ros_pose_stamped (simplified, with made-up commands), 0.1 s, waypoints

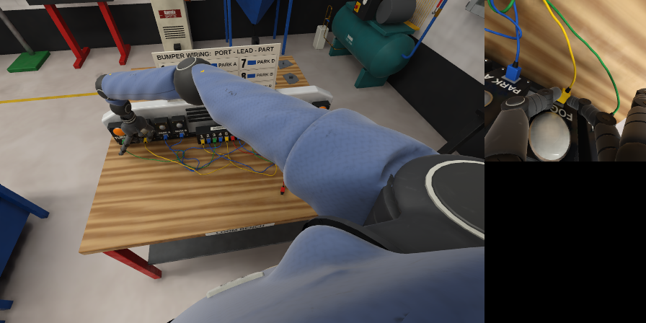R 1024 9 939, 19 -7 -98, -8 99 -9, 65, tips 0 -19 175, 15 125 157, -15 13 177. Base. Head -30 53. Camera 123 -40 1751, 52 -31 -80, -51 -86 0
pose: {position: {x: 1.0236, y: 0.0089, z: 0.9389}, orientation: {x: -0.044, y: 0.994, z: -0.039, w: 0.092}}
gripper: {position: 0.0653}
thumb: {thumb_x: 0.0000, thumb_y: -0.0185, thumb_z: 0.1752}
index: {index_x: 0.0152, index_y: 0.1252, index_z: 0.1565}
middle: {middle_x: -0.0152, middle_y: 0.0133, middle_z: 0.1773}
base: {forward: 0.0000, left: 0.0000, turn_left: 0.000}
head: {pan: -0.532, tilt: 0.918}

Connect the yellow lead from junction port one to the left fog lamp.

pose: {position: {x: 1.0255, y: 0.0072, z: 0.9379}, orientation: {x: -0.043, y: 0.993, z: -0.039, w: 0.100}}
gripper: {position: 0.0494}
thumb: {thumb_x: 0.0000, thumb_y: -0.0105, thumb_z: 0.1774}
index: {index_x: 0.0152, index_y: 0.1271, index_z: 0.1546}
middle: {middle_x: -0.0152, middle_y: 0.0167, middle_z: 0.1788}
base: {forward: 0.0001, left: -0.0001, turn_left: 0.000}
head: {pan: -0.524, tilt: 0.916}
